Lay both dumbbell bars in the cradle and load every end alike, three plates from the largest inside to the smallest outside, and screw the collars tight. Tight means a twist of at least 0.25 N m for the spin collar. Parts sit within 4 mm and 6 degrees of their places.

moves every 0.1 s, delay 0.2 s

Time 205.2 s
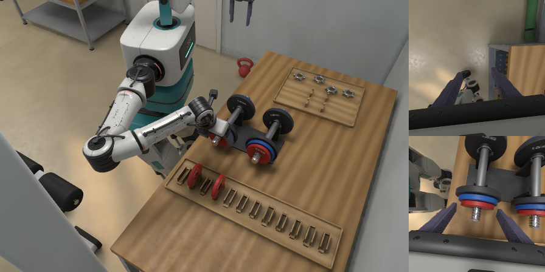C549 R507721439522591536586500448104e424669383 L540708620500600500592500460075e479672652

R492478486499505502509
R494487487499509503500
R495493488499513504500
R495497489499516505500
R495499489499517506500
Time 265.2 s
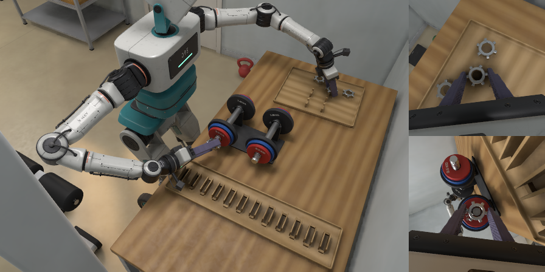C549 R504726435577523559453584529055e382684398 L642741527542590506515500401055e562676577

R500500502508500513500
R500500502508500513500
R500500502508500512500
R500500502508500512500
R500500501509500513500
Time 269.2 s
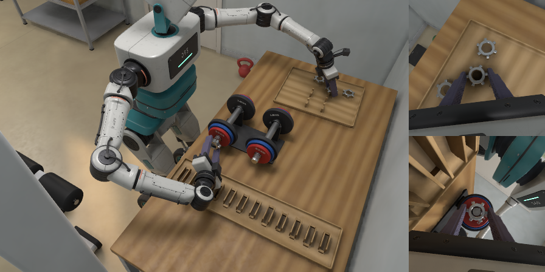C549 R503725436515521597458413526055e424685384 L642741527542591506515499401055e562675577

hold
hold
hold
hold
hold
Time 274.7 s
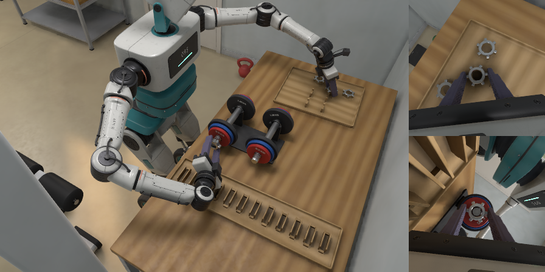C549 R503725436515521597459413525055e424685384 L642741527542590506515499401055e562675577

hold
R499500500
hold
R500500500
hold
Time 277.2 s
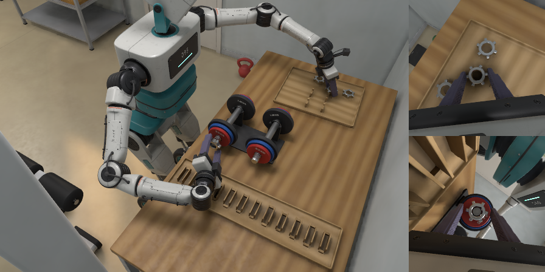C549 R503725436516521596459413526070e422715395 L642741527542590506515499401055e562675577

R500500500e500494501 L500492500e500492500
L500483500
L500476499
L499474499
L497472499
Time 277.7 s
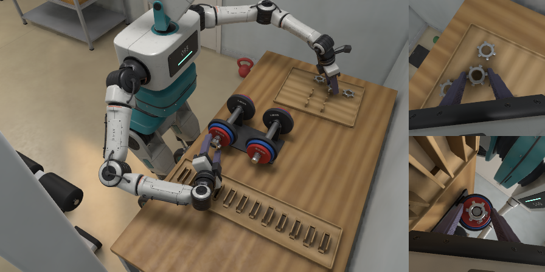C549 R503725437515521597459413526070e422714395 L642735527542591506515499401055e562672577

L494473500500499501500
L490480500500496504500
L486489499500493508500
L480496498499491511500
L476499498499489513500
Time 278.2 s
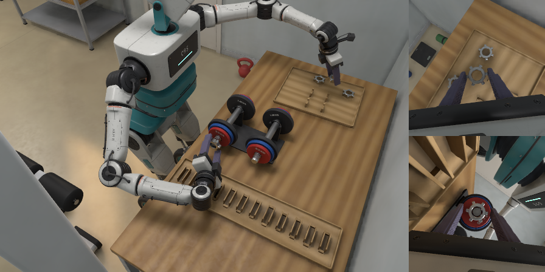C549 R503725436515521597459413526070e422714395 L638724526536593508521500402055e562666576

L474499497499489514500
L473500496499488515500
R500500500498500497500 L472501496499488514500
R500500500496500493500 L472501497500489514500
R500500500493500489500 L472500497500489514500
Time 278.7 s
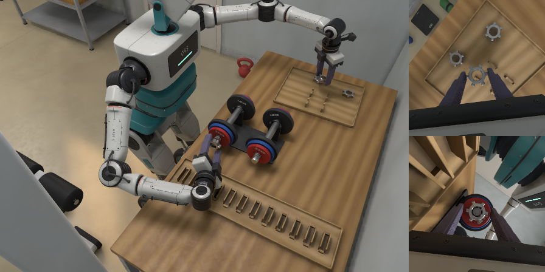C549 R503725436516522596457414527070e421714395 L623724524508599511541507409055e563666568

R500501499491500486500 L471500496499488514500
R500501499491500484500 L471500496499488514500
R499500500491500484500 L472499496499488515500
R500500500491500485500 L472499495499488515500
R501501499491500485500 L472499494499489514500
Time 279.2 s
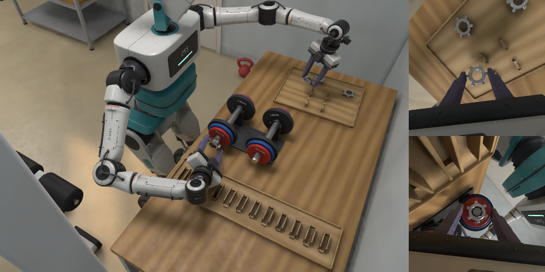C549 R503725436523532592436433539070e416712395 L608724523478597508557519420055e563667563

R500501500491500485500 L472498494499489514500
R500500500491500485500 L472497495499488514500e501502504
R500500500491500485500 L472497495499488514500e501499506
R500500500491500484500e486500503 L473497494499488514500e500502508
R501500499491500484500e486497505 L474497494499488515500e500507511
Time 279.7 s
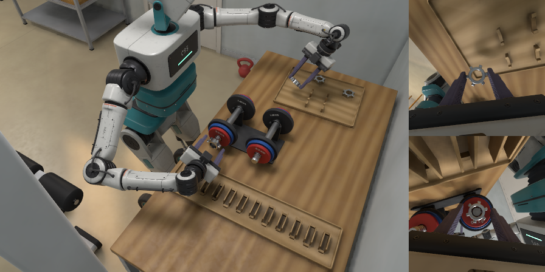C549 R503725436534540585421463549070e408711395 L593723520452588498566535434055e563669564

R501500499491500485500 L473497495498489515500
R500501500491500485500 L473498495499489514500
R500500500491499485500 L473497494499488514500
R500500500491499485500 L473497494499488515500
R501500500491500485500 L474497494499488515500
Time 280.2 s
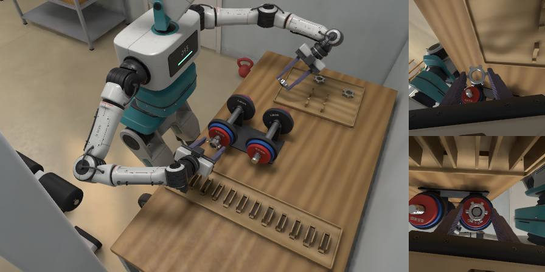C549 R504726436546543578415497552070e400710398 L578722517432572484568552449055e563675573

R501500500491500485500 L475496493499488514500
R500500500491500485500 L476496493498488514500
R500499500491500485500 L476497493498488514500
R501500499491500485500 L476497493499488515500
R501500499491500484500 L476496494499489515500
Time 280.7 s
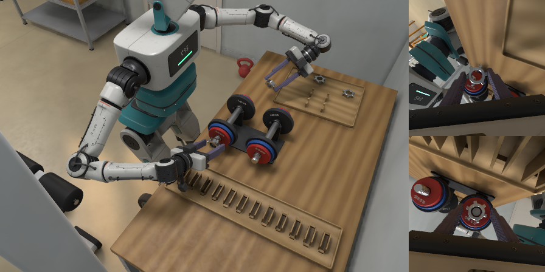C549 R504726436558541570419531549070e393713404 L564721513421551465562569463055e560682586

R501500500491500484500 L477496494498488514500
R501499500491500485500 L478496493498488514500
R501499500491500485500 L479496493499489514500
R501500499491500485500 L483499493499491511500
R500499500491499485500 L487502493499493508500
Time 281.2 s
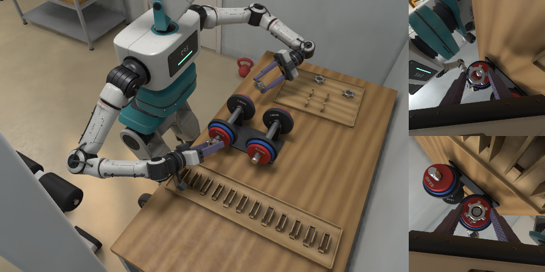C549 R505726436570533563433562541070e388721414 L551719510420528447547584473055e554687599

R500500500491499485500 L488507490
R500500500492500486500 L488511487500499501500
R500500500493500488500 L490512488
R500499500495500491500 L493510490
R500500500497500496500 L497506494
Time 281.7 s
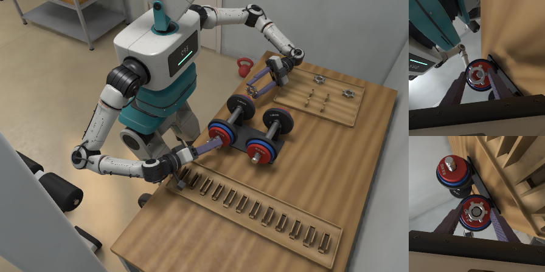C549 R505726435577523559453584528070e386729425 L544723504422522442543587476055e552690601

hold
hold
hold
L499500499
L499500497
L498500496
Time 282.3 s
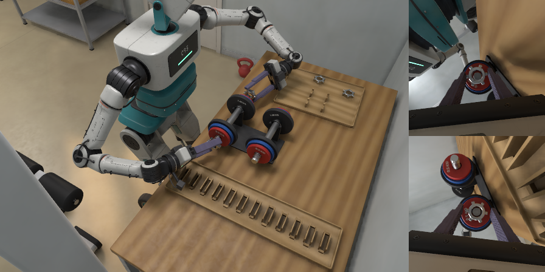C549 R505726435578522559456586526070e386730427 L543725503422522441543587476055e553691600

L498500496
L498500497
L499499497
L499499498
L499500498
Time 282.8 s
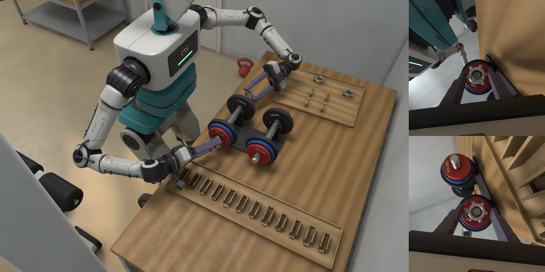C549 R505726435578522559456586526070e386730426 L542725501422522441543587476055e553692599

L498500498
L498500498
L499499498
L499499497
L498499497
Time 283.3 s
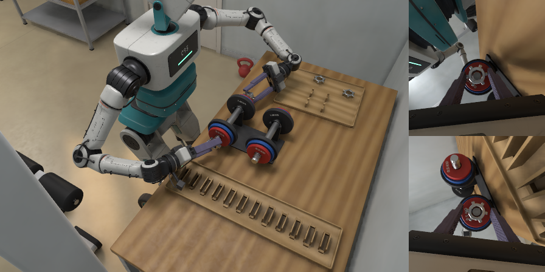C549 R505726435578522559456586526070e386730426 L541725499422522442543587476055e553692599

L498500498
L499500498
L499500498
L498500498
hold
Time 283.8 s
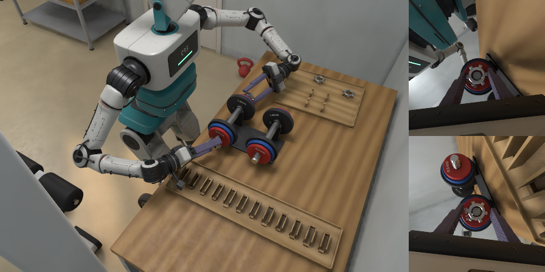C549 R505726435578522559456586526070e386730426 L541725498422522441543587476056e553692598

L498501499
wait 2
R500500500500500500460
R500500500500500500460
R499500500500500500460
hold
R499500500501500500460
R500500500501500500490
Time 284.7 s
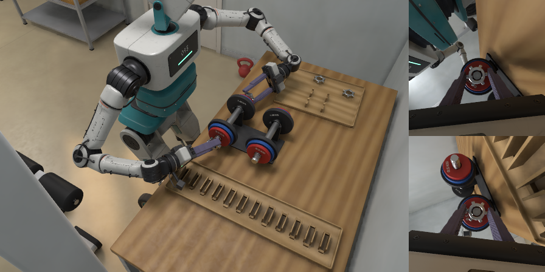C549 R505725435578522559456586526055e386730427 L541725498422522441543587476055e553692598

R500500500501500502490 L499501498499500499500
R499501500503500505490 L499501498497500495500
R499501500506500509500 L499501498494500491500
R499501500508500513500 L499501498492500487500
R499501500509500515500 L499501498491500485500
R499501500510500515500 L499502498491500485500
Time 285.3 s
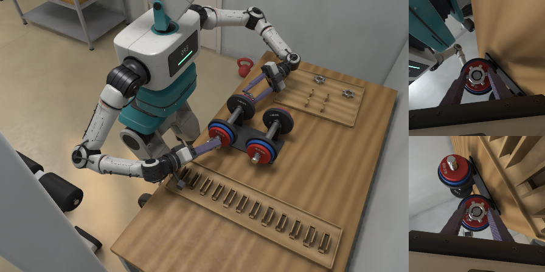C549 R505726436576526560448579531055e387726421 L541725498424526440551581471055e552691601

R499501500510500515500 L499502498490500485500
R499501500510500515500 L499502498490500484500
R499501500510500515500 L500502498490501484500
R499501500510500516500 L499501498491501485500
R499501500510501516500 L499501498491500484500
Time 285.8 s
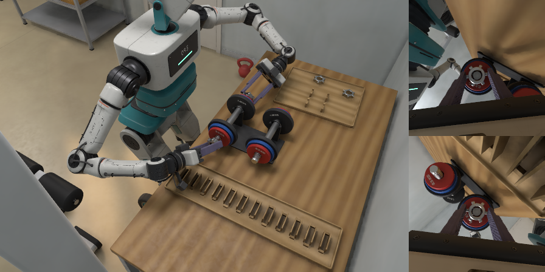C549 R504726436566536566428554543055e390718410 L541725498434536434572556458055e549689607

R499501500509501515500 L499501497490501484500
R499500500509501515500 L499501497490501484500
R499500500509500516500 L499501497490500485500e494494510
R499500500509500516500 L499501497491500485500
R499500500509500515500 L499501497491501484500
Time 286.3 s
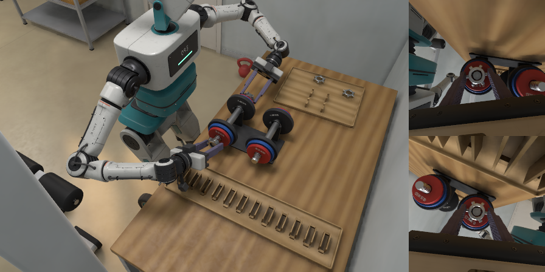C549 R504726436555542573416522550055e396711401 L541725497445542427584524451055e545687613

R499500500509500515500 L499501497490501484500
R499500500509500515500 L499501497490501484500
R499500500509500515500 L500501497491501485500
R500500500509500515500 L500501497491501485500
R500500500509500515500 L500501497490501484500
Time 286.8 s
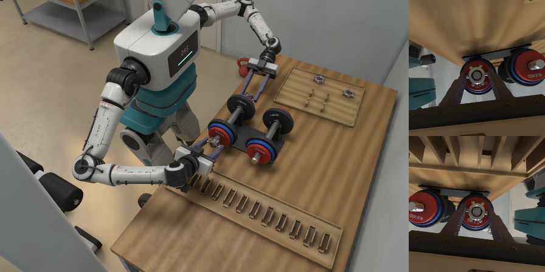C549 R504725436542542580415487551055e404709396 L541725497458542420586490449055e541685619

R500500500509501515500 L500501497490501484500
R500500501509501516500 L500501497491500484500
R500500501509500516500 L499501497491500484500
R500500501509500515500 L499501497491500484500
R500500500509501515500 L499501497491500484500
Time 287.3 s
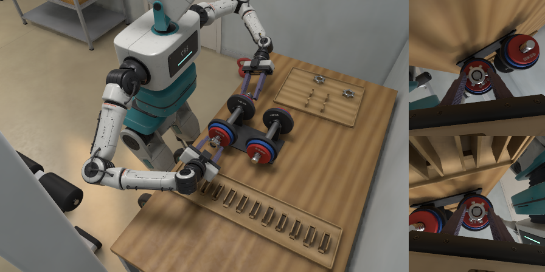C549 R503725437530538588424453546055e412711395 L541725497470538413577456454055e536683624

R500500500509501515500 L499501497491501484500
R500500500509501515500 L499501497491501485500
R501500501509501515500 L499500497491500485500
R501500501509501515500 L499500497491500484500
R501500501508501514500 L499500497492500486500
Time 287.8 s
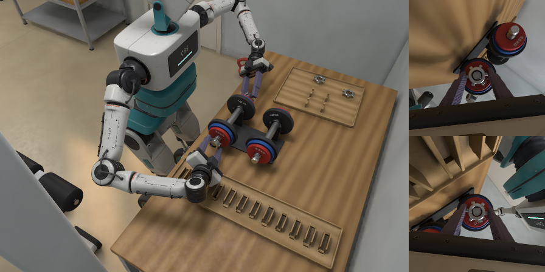C549 R503725437520529594442426535055e419712394 L542725497479529406560428465055e532683627

R501500501506501511500 L499500497494500489500
R501500501504501506500 L499500497496500493500
hold
hold
hold
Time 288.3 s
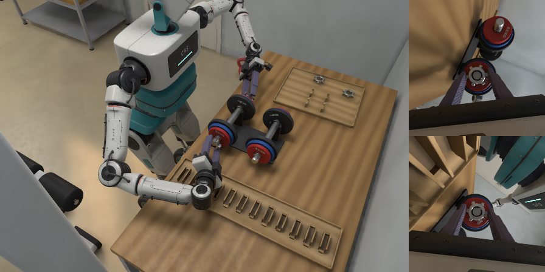C549 R503725437515521597458413526055e422713395 L542725497484521404545414474055e531685628

L499500498
L500500500
L501500501
hold
L502500502
L503501503
L503501504
R501500500500500500500
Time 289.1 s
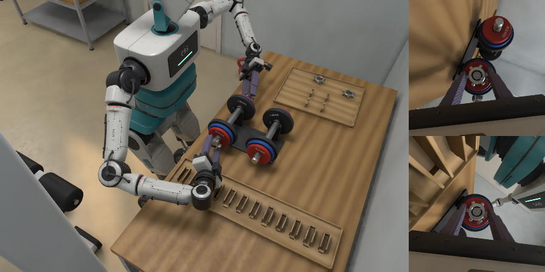C549 R503725437515521597458413526055e422713395 L542725497484521403544414474055e531684628

hold
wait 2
R500501500 L502500502
R500501500500501500515 L501501501500500499515
hold
hold
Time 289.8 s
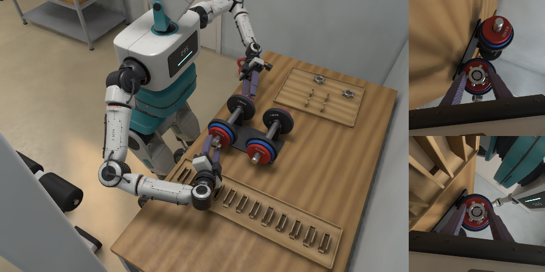C549 R503725437515521597458413526055e421713395 L542725497484521403544414474055e531685628

L501501501501500500500
hold
hold
hold
hold
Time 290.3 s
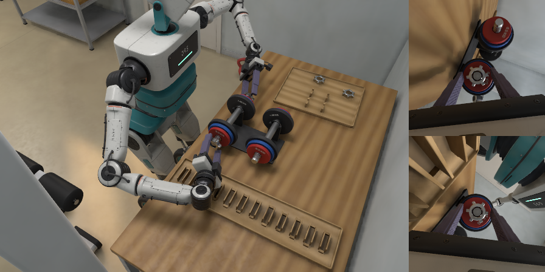C549 R503725437516521596458413526070e421713395 L542725497485522404544414474070e531684628

hold
Le497505501
Le495509501
Le494511501
Le494512501
Le494513501
Le493514501
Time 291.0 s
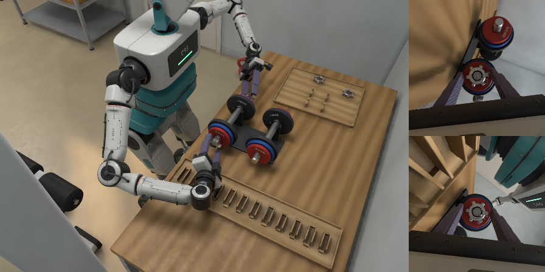C549 R503725437516521596458413526070e421713395 L542725497484522404544414474070e528689629

R500499499 Le491516500
Le489518500
L500500500e488521499
Le487524498
Le485527496
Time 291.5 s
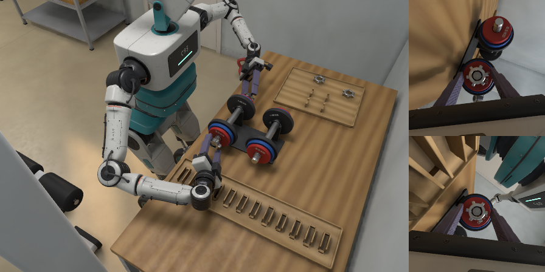C549 R503725437516521596458413526070e421713395 L542725497484522404544414474070e523698629

Le483529494
Le484527492
hold
hold
hold
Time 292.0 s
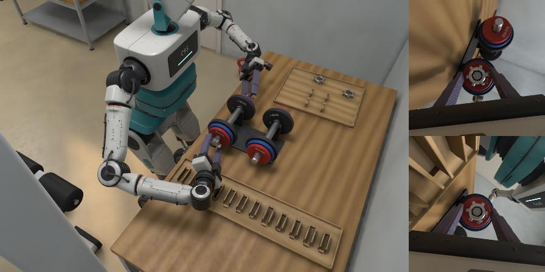C549 R503725437516521596458413526070e421713395 L542725497485521404544414474070e515711626

R500500500498500497500 L500500500502500504500
R500500500495499493500 L500500500504500507500
R500500500493500489500 L500500500506500511500
R501500500492500486500 L499500501508500514500
R500501499491500485500 L499501501509500515500
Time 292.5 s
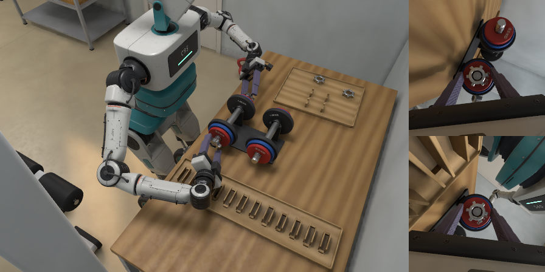C549 R503725437517525595452418530070e420712395 L542725497483524405550419470070e519708627

R500500500491500484500 L500501501510500515500
R500500500491500484500 L500500501510500515500
R501500499491500485500 L500500500509500515500
R501501499491500485500 L499500500509500516500
R501501499491500485500 L499500500509500516500
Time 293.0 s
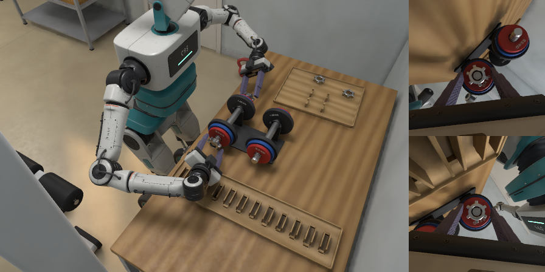C549 R503725437526535590431442542070e413710394 L542725497474535410571443457070e528702624

R500501499491500485500 L499500500509500515500
R500500499491500485500 L499501500509500515500
R501500499491500485500 L499501500509500515500
R501500499491500485500 L499500500509500515500
R501500500491500484500 L500500500509500515500
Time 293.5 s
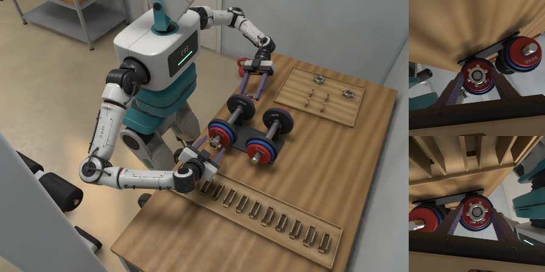C549 R504726436537541583418473550070e405708395 L541725497462541417583475450070e533703619

R500499500491500484500 L500500501509500515500
R500500499491500485500 L500500501509500515500
R501500499491500485500 L499500500509500515500
R501500500491500485500e488508510 L499500500510500515500
R500500500491500485500 L500500501510500515500
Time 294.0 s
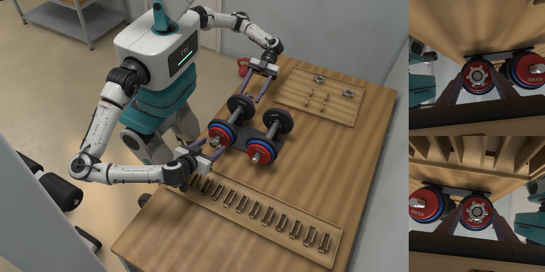C549 R504726436550543575415507552070e396708399 L541726498450542424585510449070e539706612

R500500500491499485500 L500500501509499515500
R501499500491499485500 L499499500509499515500
R501499501491500485500 L500499500509500515500
R500500501491500485500 L500500500509500516500
R500500500491500485500 L500500500509500515500
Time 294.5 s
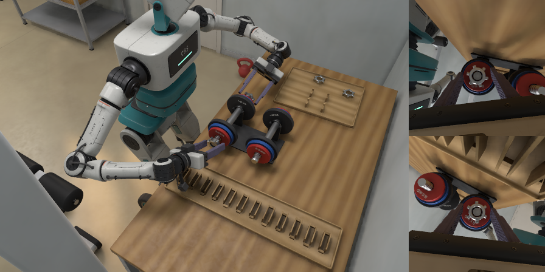C549 R504726436562539568422541547070e390714406 L541725498438539432578543454070e543707605

R501500499491500484500 L499500500509500515500
R501500499491500484500 L499500500509500515500
R500499500491500485500 L499499500509500515500
R500500500491500485500 L500499500509500515500
R500500500492500486500 L500500501509500515500
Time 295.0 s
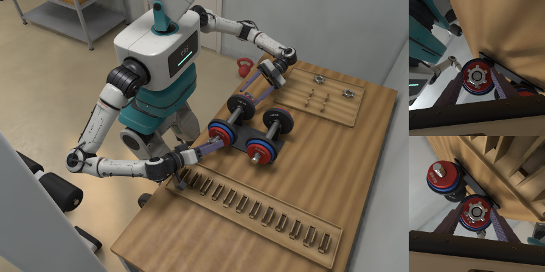C549 R505726436573530562439570537070e386723418 L541725498428530438560571464070e545709599

R500500501493499489500 L500499500507500512500
R500500501495499492500 L500500500505500508500
R500500500498500495500 L500500500503500504500
hold
hold
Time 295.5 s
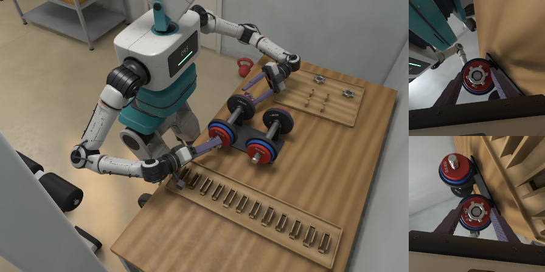C549 R505726436578522559456586527070e385729426 L541725498422522442543587475070e547711596

R500500500500500501460 L500500499500500500460
R500500500500500500460 L500500500500500500460
R500500500500500500460 L500500500500500500460
R500500500500500500460 L500500500500500500460
R500501500500500500490 L500500500500500500490
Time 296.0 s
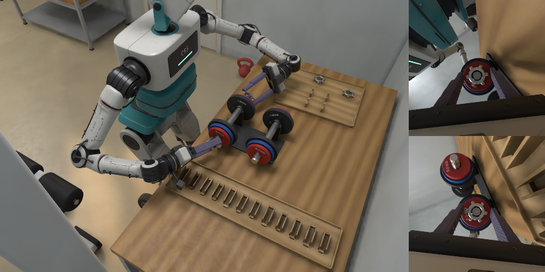C549 R505725436578521559457586527055e385729426 L541725498422522442542587476056e547711595

R500501500500500501490 L500500500500500500490
R500501500500500501490 L500500500500500499490
R500501500501500503500 L500500500498500496500
R500501500504500507500 L500501500496500493500
R500501500506500512500 L500501500493500489500
R500501500508500515500 L500501500492500486500
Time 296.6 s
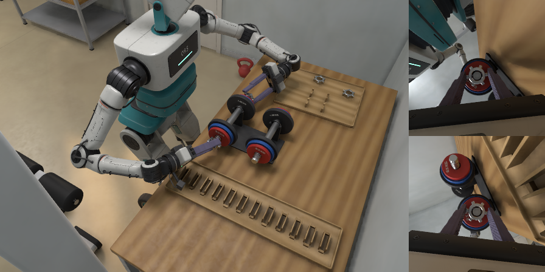C549 R505726436577523559452583530055e385728424 L541725498423524441547584473055e546710596

R500501500509500516500 L500501500491500485500
R500501500509500516500 L500501500491500485500
R500500500509500515500 L500501500491500485500
R500500500509500515500 L500501499491500485500
R500500500509500516500 L500501499491500485500
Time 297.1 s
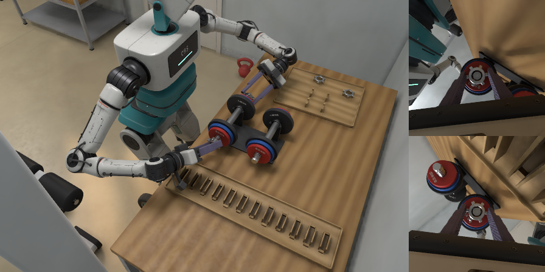C549 R504726436569534564431559542055e388719412 L541725498431534436568561460055e544709602

R500501500509500515500 L500501499491500485500
R500501501509500515500 L500501499491500485500
R500500501509500515500 L500501499491500485500
R500500501509500515500 L500501499491500485500
R500500501509500515500 L501501499491500485500e493494513
